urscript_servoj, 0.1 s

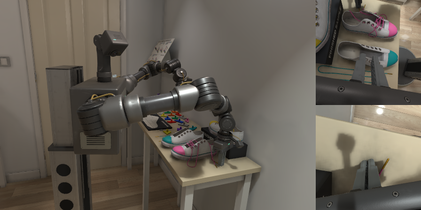R joints 105 -1 -124 70 -62 26 33, 604 -68 12, 0 0 -100, -77 -64 0, 2. L joints 118 56 -97 121 -57 27 91, 467 205 214, 11 -58 -81, -98 -19 0, 12. Torso joints 607. Base. Camera 228 -906 507, 7 97 -25, 100 -6 4
servoj([1.8375, -0.0105, -2.1706, 1.2280, -1.0790, 0.4473, 0.5741]) # right
rq_move(249) # right
servoj([2.0639, 0.9751, -1.6912, 2.1178, -0.9952, 0.4658, 1.5923]) # left
rq_move(226) # left
set_torso([0.607])
set_base([0.000, 0.000, 0.0000])

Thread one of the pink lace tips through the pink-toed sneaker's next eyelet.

servoj([1.8457, -0.0098, -2.1671, 1.2326, -1.0845, 0.4504, 0.5756]) # right
rq_move(254) # right
set_base([0.000, 0.000, -0.0002])
